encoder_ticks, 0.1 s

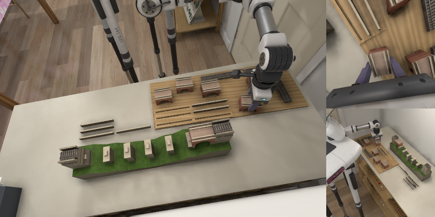R joints -58 94 90 95 86 90 93, 771 104 48, 1 0 -100, -77 64 0, 50. Torso joints 580. Base. Camera 932 -302 670, -46 16 -87, 52 85 -12
1383,3123,3067,3124,3025,3071,3109,50,580,0,0,2048

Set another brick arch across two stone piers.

1383,3131,3059,3124,3017,3079,3109,45,580,0,0,2048
